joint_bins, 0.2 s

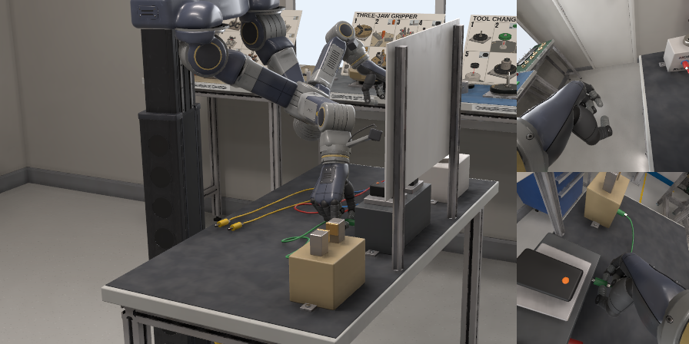R joints -35 61 89 94 -71 -69 55, 477 -379 886, 29 17 -94, -24 -94 -24, 2, tips 17 34 106, 18 57 107, 6 45 63, -10 43 56, -22 42 51. L joints -25 43 70 128 -12 -115 -34, 400 306 1002, 8 -25 -97, -95 -31 0, 10, tips 17 -29 107, 18 -65 108, 6 -43 74, -10 -40 66, -21 -39 59. Torso joints 605. Base. Camera 906 -2071 1519, -34 90 -28, 94 34 -3

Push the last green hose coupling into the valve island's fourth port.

128 128 128 127 128 128 129 0 129 132 125 129 125 125 128 128 128 128 128 128 128 128 128 128 128 128 128 128 128 128 27 128 128 128 128 128 128 128 128 128 128 128 128 128 128 128 128 128 128 128
